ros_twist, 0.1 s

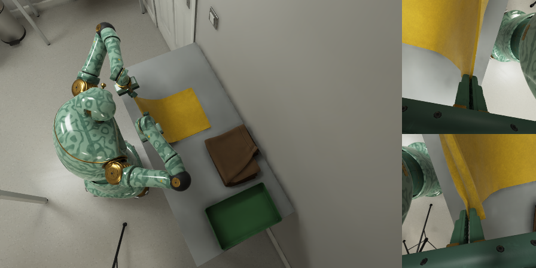R 352 -129 952, 9 0 -100, 100 -1 9, 5. L 342 133 994, 10 -1 -100, -100 1 -10, 3. Base. Camera 312 -571 2224, 20 26 -94, 89 -45 6

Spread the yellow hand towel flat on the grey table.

right_twist: {linear: {x: -0.005, y: 0.004, z: -0.025}, angular: {x: 0.00, y: 0.00, z: 0.00}}
right_gripper: {position: 0.004}
left_twist: {linear: {x: 0.016, y: 0.005, z: -0.026}, angular: {x: 0.00, y: 0.00, z: 0.00}}
left_gripper: {position: 0.001}
cmd_vel: {linear: {x: 0.000, y: 0.000}, angular: {z: 0.00}}
